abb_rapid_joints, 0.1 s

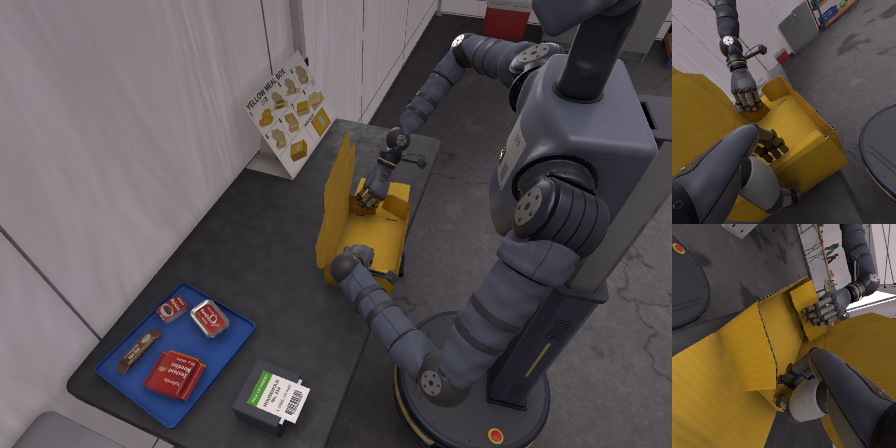R joints 61 61 -109 103 103 -11 -89, 437 -211 808, 45 4 -89, -10 100 0, 0, tips 16 39 123, 22 51 125, 4 52 124, -12 52 121, -27 51 109. L joints 21 33 -48 99 72 -61 -57, 394 55 813, 0 -12 -99, 3 99 -12, 50, tips 14 -15 124, 21 -80 125, 4 -79 125, -12 -79 121, -28 -79 110. Torso joints 779. Base. Camera 272 733 1759, 19 -65 -73, -97 -25 -3
T_ROB_R: MoveAbsJ [60.7,61.2,-108.7,102.8,102.8,-10.7,-88.9], vmax, fine, tool0;
T_ROB_R: g_MoveTo 0.0;
T_ROB_R: Set_thumb [15.8,39.3,123.3];
T_ROB_R: Set_index [22.4,51.2,124.8];
T_ROB_R: Set_middle [3.6,51.8,124.4];
T_ROB_R: Set_ring [-12.1,51.7,121.4];
T_ROB_R: Set_little [-27.1,51.0,109.4];
T_ROB_L: MoveAbsJ [20.7,32.7,-48.2,98.8,72.2,-60.8,-57.2], vmax, fine, tool0;
T_ROB_L: g_MoveTo 50.0;
T_ROB_L: Set_thumb [14.1,-14.9,124.1];
T_ROB_L: Set_index [21.3,-80.3,125.4];
T_ROB_L: Set_middle [4.2,-79.5,124.5];
T_ROB_L: Set_ring [-12.1,-79.1,121.2];
T_ROB_L: Set_little [-28.1,-78.5,109.6];
Set_torso [778.5];
Set_base [0.0,0.0,0.0];

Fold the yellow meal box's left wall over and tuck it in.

T_ROB_R: MoveAbsJ [62.2,60.9,-111.4,103.2,99.2,-8.3,-84.8], vmax, fine, tool0;
T_ROB_R: Set_thumb [18.5,66.2,110.2];
T_ROB_R: Set_index [19.6,36.7,117.2];
T_ROB_R: Set_middle [4.7,44.3,120.6];
T_ROB_R: Set_ring [-11.7,47.6,119.4];
T_ROB_R: Set_little [-25.7,48.7,108.5];
T_ROB_L: MoveAbsJ [20.7,32.6,-48.2,98.8,72.1,-60.9,-57.1], vmax, fine, tool0;
T_ROB_L: g_MoveTo 49.1;
T_ROB_L: Set_thumb [14.3,-15.5,123.9];
T_ROB_L: Set_index [20.3,-79.3,125.4];
T_ROB_L: Set_middle [3.3,-79.5,124.5];
T_ROB_L: Set_ring [-12.0,-79.3,121.2];
T_ROB_L: Set_little [-28.0,-78.7,109.6];
Set_base [-0.1,0.0,0.0];
